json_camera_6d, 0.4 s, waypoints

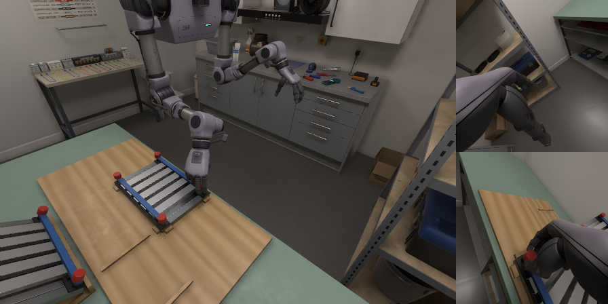R -85 121 784, -1 80 60, -11 60 -79, 17, tips 15 32 123, 22 64 125, 5 64 125, -12 41 58, -27 38 53. L 288 -268 1076, -2 80 60, -75 -41 53, 96, tips 15 12 123, 26 -105 124, 5 -106 125, -16 -106 122, -40 -102 103. Base. Camera 634, 2 -80 -60
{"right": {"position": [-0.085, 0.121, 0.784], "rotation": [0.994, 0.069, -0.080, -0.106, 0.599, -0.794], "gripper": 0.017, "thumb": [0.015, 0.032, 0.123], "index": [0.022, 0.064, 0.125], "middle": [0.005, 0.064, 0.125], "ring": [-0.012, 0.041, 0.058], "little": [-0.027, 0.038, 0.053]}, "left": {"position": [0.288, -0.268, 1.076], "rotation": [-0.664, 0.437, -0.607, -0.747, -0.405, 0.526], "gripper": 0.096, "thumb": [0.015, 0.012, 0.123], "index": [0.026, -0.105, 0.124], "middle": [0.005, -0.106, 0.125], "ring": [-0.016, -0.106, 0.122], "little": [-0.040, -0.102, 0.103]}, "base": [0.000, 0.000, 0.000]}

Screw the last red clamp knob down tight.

{"right": {"position": [-0.087, 0.121, 0.784], "rotation": [0.532, 0.513, -0.674, -0.847, 0.306, -0.435], "gripper": 0.003, "thumb": [0.018, 0.058, 0.113], "index": [0.021, 0.049, 0.120], "middle": [0.005, 0.048, 0.118], "ring": [-0.012, 0.042, 0.056], "little": [-0.027, 0.039, 0.052]}, "left": {"position": [0.288, -0.267, 1.076], "rotation": [-0.664, 0.436, -0.607, -0.747, -0.406, 0.526], "gripper": 0.096, "thumb": [0.015, 0.012, 0.123], "index": [0.026, -0.105, 0.124], "middle": [0.005, -0.106, 0.125], "ring": [-0.016, -0.106, 0.122], "little": [-0.040, -0.102, 0.103]}, "base": [0.000, 0.000, 0.000]}
